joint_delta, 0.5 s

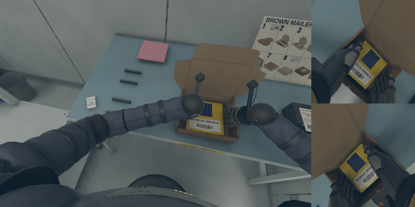R joints 11 52 -35 118 40 -65 130, 463 -200 886, 25 76 -60, 34 -65 -67, 27, tips 56 104 75, 27 144 97, 4 148 107, -17 140 102, -40 122 85. L joints 38 2 -70 92 20 -80 152, 463 -165 889, 16 -78 -61, -43 -61 67, 26, tips 55 -104 74, 27 -143 96, 4 -147 109, -17 -138 104, -40 -123 86. Torso joints 779. Base. Head 7 58. Camera 118 8 1476, 52 6 -85, 12 -99 0

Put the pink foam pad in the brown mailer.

R505494495504482484505502t499499500i500500500m500505496r499504496l500499500 L504492495492494488500503t500500500m500494493r499493494l500501501 B500500500
